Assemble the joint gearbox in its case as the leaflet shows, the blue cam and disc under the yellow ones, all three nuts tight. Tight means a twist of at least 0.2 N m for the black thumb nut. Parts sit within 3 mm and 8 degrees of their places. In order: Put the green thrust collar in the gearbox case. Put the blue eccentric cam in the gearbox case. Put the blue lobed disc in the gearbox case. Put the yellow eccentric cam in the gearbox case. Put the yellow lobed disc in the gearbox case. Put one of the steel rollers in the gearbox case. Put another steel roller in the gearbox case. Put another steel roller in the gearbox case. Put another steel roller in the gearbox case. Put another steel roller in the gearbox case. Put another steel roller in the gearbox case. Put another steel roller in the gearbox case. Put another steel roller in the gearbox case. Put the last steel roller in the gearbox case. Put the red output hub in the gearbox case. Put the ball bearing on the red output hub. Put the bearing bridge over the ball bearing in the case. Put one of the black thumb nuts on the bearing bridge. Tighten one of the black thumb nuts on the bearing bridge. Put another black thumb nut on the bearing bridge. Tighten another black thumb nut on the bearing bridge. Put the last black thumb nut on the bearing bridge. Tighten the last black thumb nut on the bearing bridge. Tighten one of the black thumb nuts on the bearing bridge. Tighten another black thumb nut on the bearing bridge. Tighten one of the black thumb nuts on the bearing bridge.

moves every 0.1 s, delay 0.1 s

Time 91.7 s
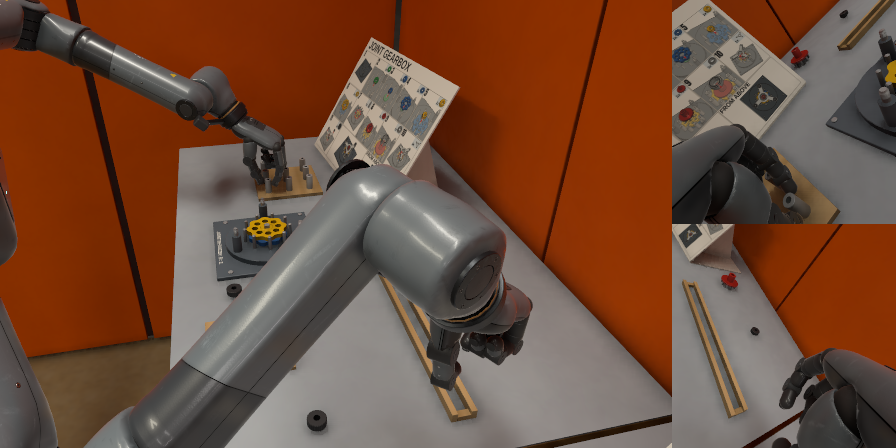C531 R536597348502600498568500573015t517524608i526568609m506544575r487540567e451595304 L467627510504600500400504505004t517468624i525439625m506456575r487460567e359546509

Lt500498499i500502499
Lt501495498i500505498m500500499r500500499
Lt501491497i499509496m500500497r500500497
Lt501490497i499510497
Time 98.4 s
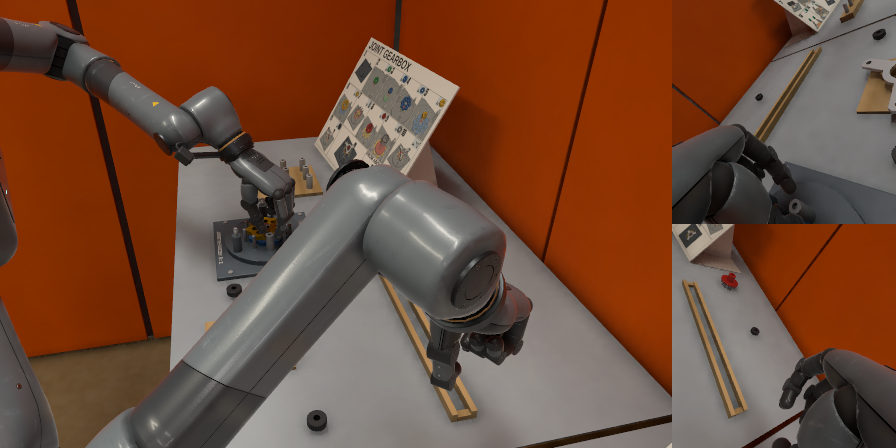C531 R536597348502600498568500573015t517524608i526568609m506544575r487540567e451596304 L476621451504600498407505537009t517471623i525436625m506455570r487458562e374560506

L501481520500497501500m500501503r500501503e494482505
L501484534500495501500r500501502
L502490546501493501500m500500501
L502496554501492501500
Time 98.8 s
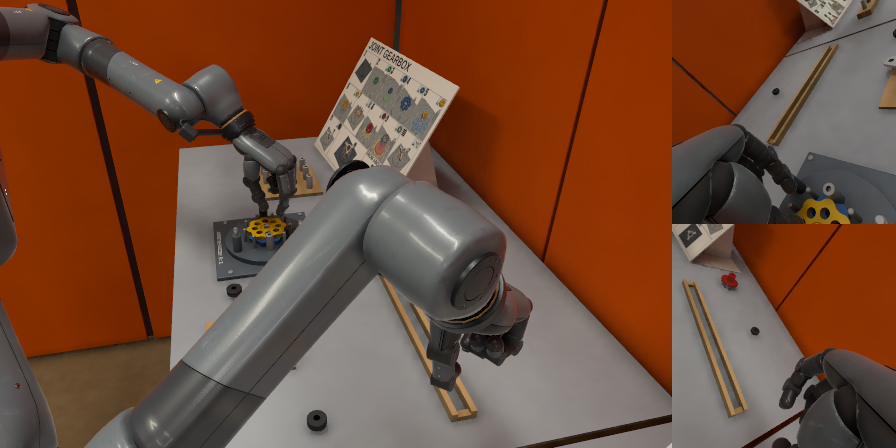C531 R536597348502600498568500573015t517524608i526568609m506544575r487540567e451595304 L476614465503600499405503530008t517471623i525436625m506456574r487460566e370550508

L503498558501491501500
L503499560500491502500
L503500559500491502500
L503501558501491501500
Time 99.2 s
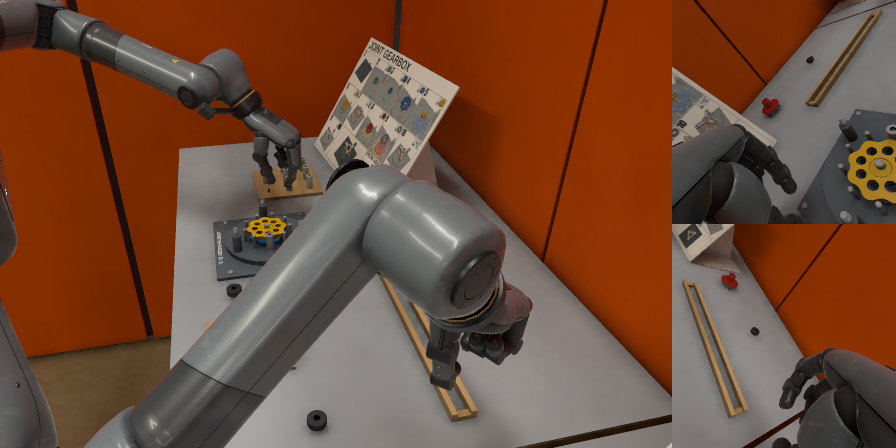C531 R536597348502600498568500573015t517524608i526568609m506544575r487540567e451595304 L477614488501600499402501518008t517471623i525436625m506456575r487460567e367546509

L503504554501492501500
L502510545501493501500e505500500
L501516533501495501500e507502500
L501515519501497500500e504506499
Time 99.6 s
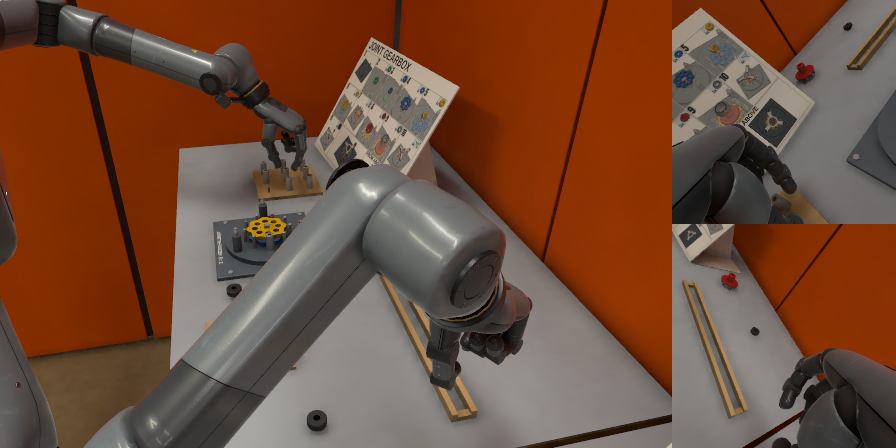C531 R536597348502600498568500573015t517524608i526568609m506544575r487540567e451596304 L478618511499600500400499507008t517471623i525436625m506456575r487460567e369545509

L500511509e501507499
L500506503e502501500
Le501500500
hold
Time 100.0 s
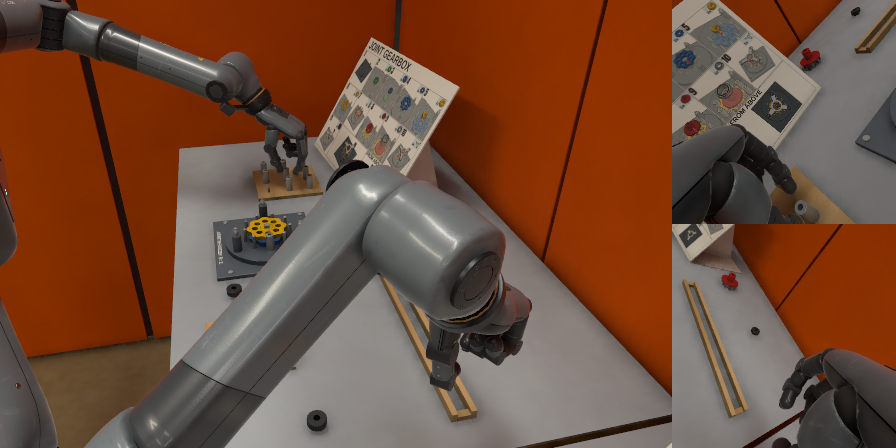C531 R536597348502600498568500573015t517524608i526568609m506544575r487540567e451595304 L479621513500600500400500505008t517471623i525436625m506456575r487460567e370547509

hold
L499501500500500498500t500503500i500497500
L498503500500500496500
L499509500
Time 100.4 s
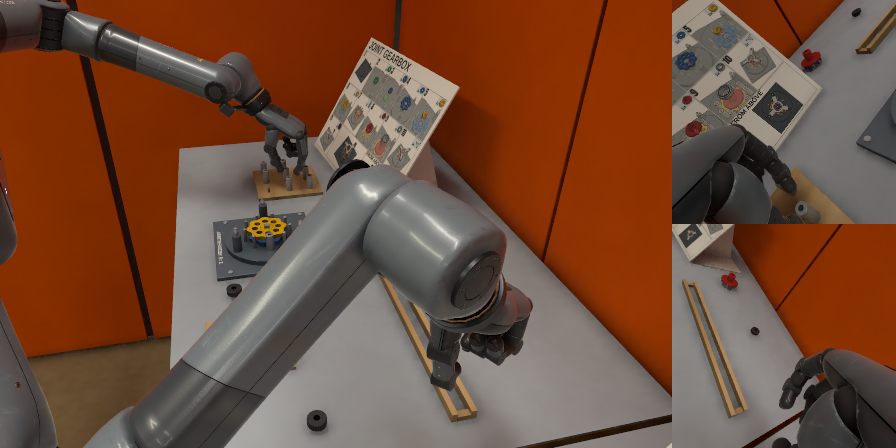C531 R536597348501600498568500573015t517524608i526568609m506544575r487540567e451595304 L478622513502600501400502505011t517473623i525434625m506456575r487460567e368547509

L499513500500500498500
L500512500
L500509500
hold
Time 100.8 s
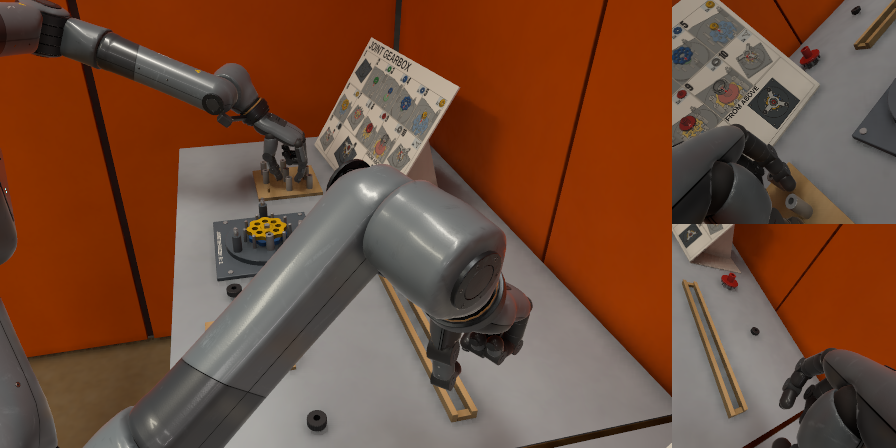C531 R536597348502600498568500573015t517524608i526568609m506544575r487540567e451595304 L478627513504600500400504505013t517474623i525433625m506456575r487460567e368550509

L499501500
hold
hold
Lt500497500i500502500
Lt500495500i499505500
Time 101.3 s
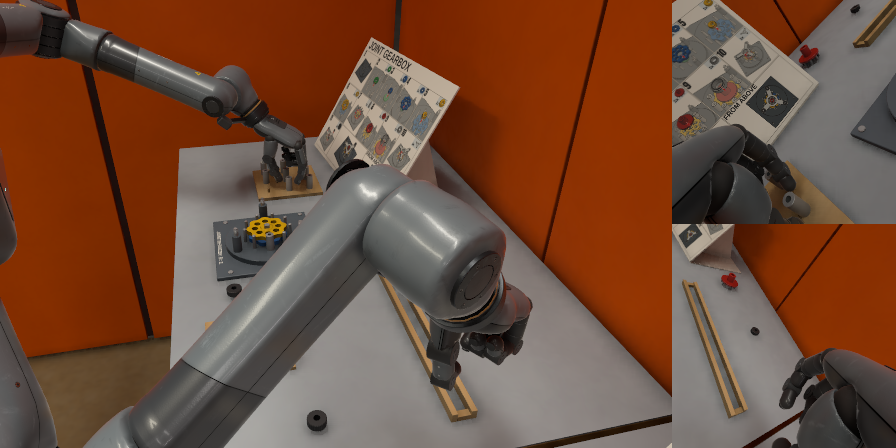C531 R536597348502600498568500573015t517524608i526568609m506544575r487540567e451595304 L478627513504600501400504505012t517474623i525434625m506456575r487460567e368550509

hold
Lt500496500i499505500
Lt500497500i499505500
Lt500497500i499505500
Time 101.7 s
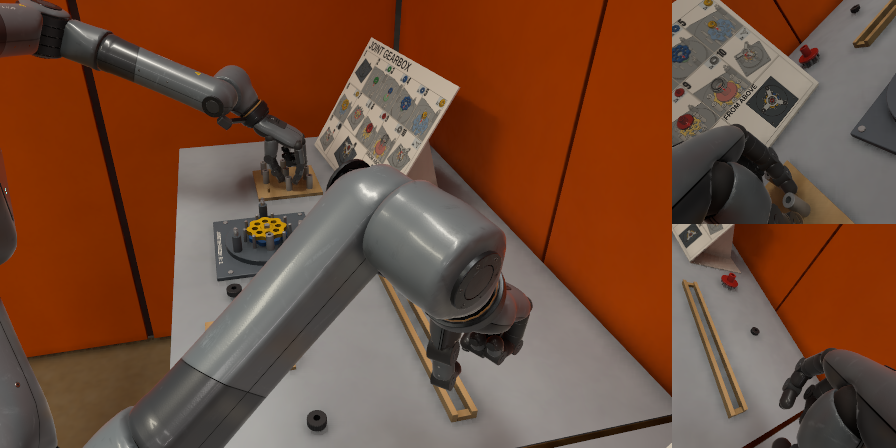C531 R536597348502600498568500573015t517524608i526568609m506544575r487540567e451595304 L478627513504600501400504505005t517469623i525439625m506456575r487460567e368550509

Lt500496500
Lt501500500
Lt501496499i500506498m500500499r500500499
Lt501492497i499510496m500500497r500500497
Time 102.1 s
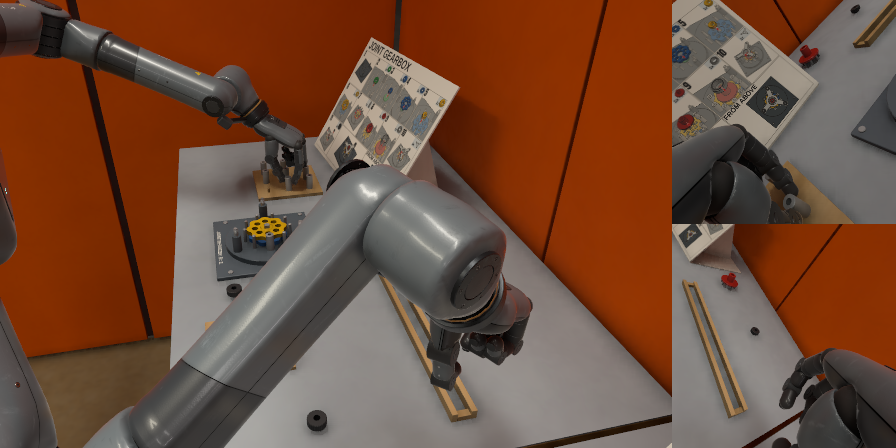C531 R536597348502600498568500573015t517524608i526568609m506544575r487540567e451595304 L478627513504600501400504505002t517468624i525441625m506456575r487460566e368550509

L500500500t501490497i499511496
L500497500m500500497r500500497
L500492499t502490497i499511496m500500497r500500497
L500484497m500500497r500500497
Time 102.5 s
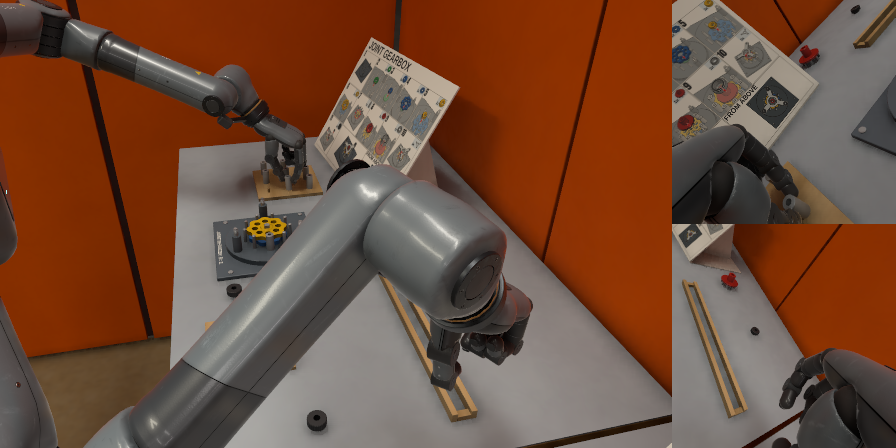C531 R536597348502600498568500573015t517524608i526568609m506544575r487540567e451595304 L478626513504600500400504505001t516466623i524442625m506456571r487460563e368550509

L499477493500499500500m500500497r500500497
L498476482500497499500t502494499i499507498m500500497r500500497
L497479469501496500500t503497500i500505499m500500497r500499498
L495485455502494500500t503496499
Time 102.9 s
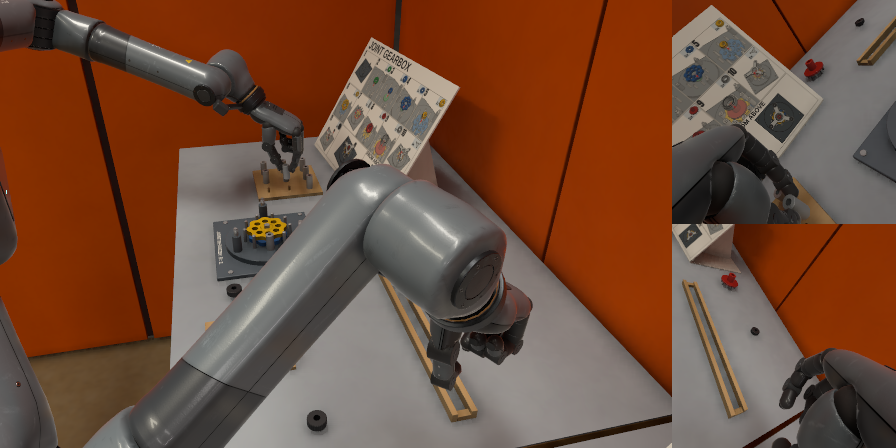C531 R536597348502600498568500573015t517524608i526568609m506544575r487540567e451595304 L478617507505600501400505502001t515467623i524442625m506456567r487460559e365546509

L494491446502493500500t502494498i499507497r500498500
L494497442502493500500t501492498r500499499
L495499444502493500500t501491498i499508497m500499498r500499499
L495501454501493500500t502490498i499509497r500499498
